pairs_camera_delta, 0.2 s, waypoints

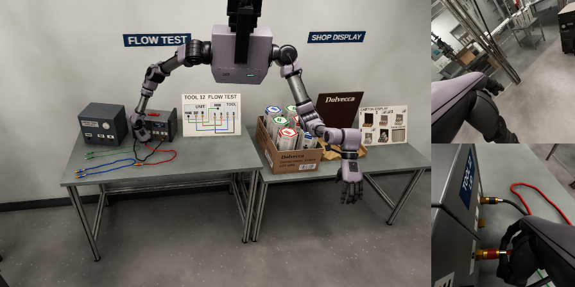R -480 -26 1983, -24 39 89, 70 70 -11, 0, tips 14 36 108, 21 54 109, 5 45 62, -12 43 56, -28 40 51. L 516 194 1197, -3 81 58, 3 -58 81, 96, tips 15 12 123, 26 -105 124, 5 -106 125, -16 -106 122, -40 -102 103. Base. Camera 1191, 3 -81 -59

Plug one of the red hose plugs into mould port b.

R: position x=+0 y=+2 z=-1 rotation rx=-0.1 ry=-0.4 rz=-0.4 thumb thumb_x=+3 thumb_y=+10 thumb_z=-6 index index_x=-1 index_y=-9 index_z=-6 middle middle_x=+0 middle_y=-1 middle_z=+3 ring ring_x=+0 ring_y=-2 ring_z=+2 little little_x=+0 little_y=-1 little_z=+2 | L: position x=+0 y=+0 z=+0 rotation rx=+0.0 ry=+0.0 rz=+0.0 | base forward=+0 left=+0 turn_left=+0.0
